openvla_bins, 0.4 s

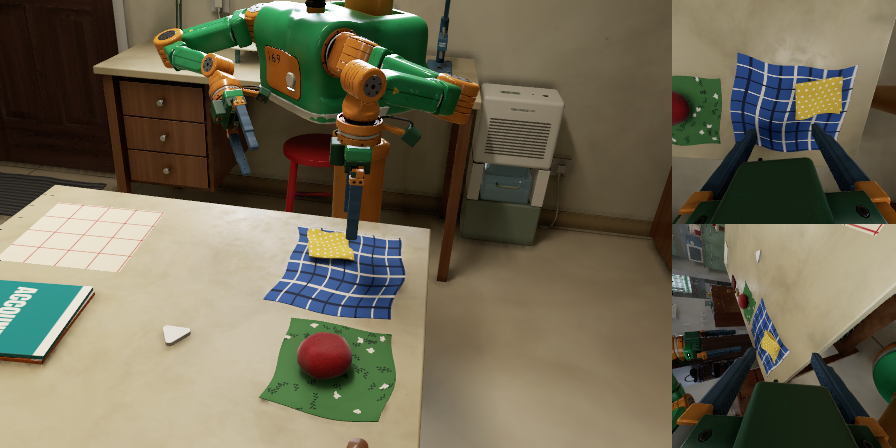R -173 -132 1213, 34 87 -36, -28 46 84, 80. L 24 -10 1004, -7 87 49, -2 -49 87, 80. Camera 583, 5 -88 -48

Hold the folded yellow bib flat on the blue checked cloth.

done
